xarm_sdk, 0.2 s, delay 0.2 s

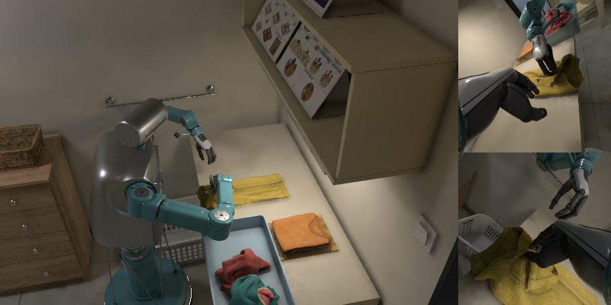R 408 57 41, -2 21 -98, -7 98 21, 0, tips 16 42 122, 20 56 124, 4 57 124. L 393 205 119, 5 -7 -100, -62 78 -9, 36, tips 14 -21 124, 21 -72 125, 4 -72 125. Base. Camera 250 -1426 1378, 13 79 -60, 98 -18 -3
right.set_servo_cartesian([407.7, 57.3, 40.8, 168.0, -0.2, -175.8])
right.set_gripper_position(0)
right.move_thumb(15.7, 42.2, 122.1)
right.move_index(20.3, 56.0, 124.4)
right.move_middle(4.0, 56.8, 123.9)
left.set_servo_cartesian([392.6, 204.5, 119.1, -175.0, 0.0, -141.8])
left.set_gripper_position(316)
left.move_thumb(14.5, -21.3, 124.4)
left.move_index(21.3, -72.0, 125.3)
left.move_middle(3.8, -72.1, 125.3)
base.move(0.0, 0.0, 0.0)

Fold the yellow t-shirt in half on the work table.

right.set_servo_cartesian([406.9, 60.2, 37.6, 168.0, -0.2, -175.9])
right.set_gripper_position(20)
right.move_thumb(15.8, 36.8, 123.3)
right.move_index(20.5, 57.8, 124.5)
right.move_middle(3.9, 59.7, 124.8)
left.set_gripper_position(319)
left.move_thumb(14.6, -21.1, 124.4)
left.move_index(21.2, -72.2, 125.3)
left.move_middle(3.8, -72.2, 125.3)
base.move(0.1, 0.0, 0.0)
